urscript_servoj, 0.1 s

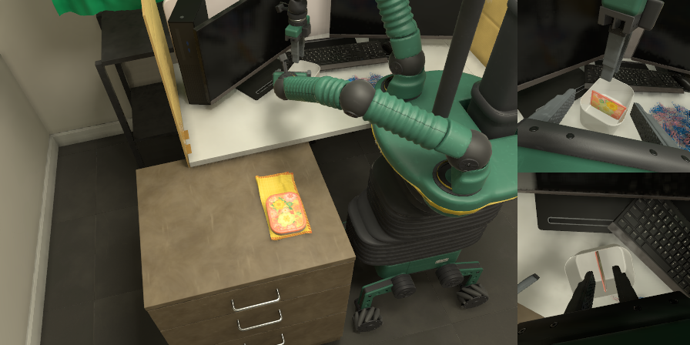R joints 60 21 13 105 -6 54 -5, 333 -512 142, 0 0 -100, -64 -77 0, 32. L joints -26 63 37 68 43 39 -103, 373 -418 142, -30 -83 -47, -94 34 0, 97. Torso joints 531. Base. Camera 671 887 1176, -6 -65 -76, -98 19 -8
servoj([1.0452, 0.3673, 0.2277, 1.8396, -0.0983, 0.9461, -0.0806]) # right
rq_move(181) # right
servoj([-0.4560, 1.1073, 0.6396, 1.1784, 0.7553, 0.6752, -1.8043]) # left
rq_move(31) # left
set_torso([0.531])
set_base([0.000, 0.000, 0.0000])

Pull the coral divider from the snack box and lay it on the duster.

servoj([1.0453, 0.3645, 0.2281, 1.8377, -0.0976, 0.9508, -0.0809]) # right
servoj([-0.4061, 1.1411, 0.7472, 1.1789, 0.6114, 0.6397, -1.7280]) # left
set_torso([0.529])
